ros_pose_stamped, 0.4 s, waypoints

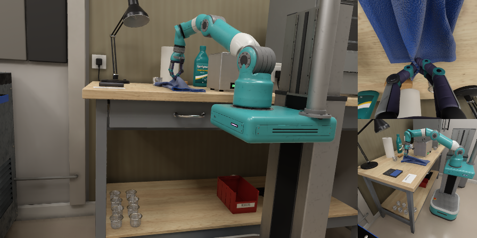R 208 -550 959, 6 -19 -98, 100 9 4, 0, tips 0 -6 123, 10 2 124, -10 4 124. Camera 546 859 976, -25 -95 -16, -97 25 5
pose: {position: {x: 0.2078, y: -0.5500, z: 0.9592}, orientation: {x: 0.672, y: 0.734, z: -0.052, w: 0.086}}
gripper: {position: 0.0000}
thumb: {thumb_x: 0.0000, thumb_y: -0.0060, thumb_z: 0.1232}
index: {index_x: 0.0097, index_y: 0.0023, index_z: 0.1244}
middle: {middle_x: -0.0097, middle_y: 0.0043, middle_z: 0.1237}

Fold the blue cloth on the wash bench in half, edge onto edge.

pose: {position: {x: 0.2024, y: -0.5536, z: 0.9532}, orientation: {x: 0.680, y: 0.726, z: -0.054, w: 0.087}}
thumb: {thumb_x: 0.0000, thumb_y: 0.0143, thumb_z: 0.1118}
index: {index_x: 0.0097, index_y: -0.0138, index_z: 0.1155}
middle: {middle_x: -0.0097, middle_y: -0.0100, middle_z: 0.1160}
